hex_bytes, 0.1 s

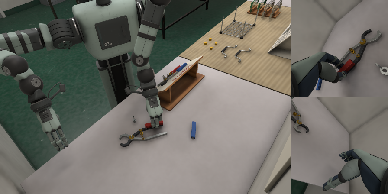R -362 564 420, -1 100 0, 49 0 -87, 81, tips 13 -10 103, 18 89 104, 3 89 105, -11 90 102. L -34 648 513, 1 100 -6, -27 6 96, 11, tips 11 -27 104, 19 -50 105, 6 -50 106, -9 -36 47. Base. Camera 675, -7 69 72, 99 11 0

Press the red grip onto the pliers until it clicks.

8008008008008008000008008008008008008008008008008008008008008008007F27F77F2FFF800800800800800800800800800800800800800800800
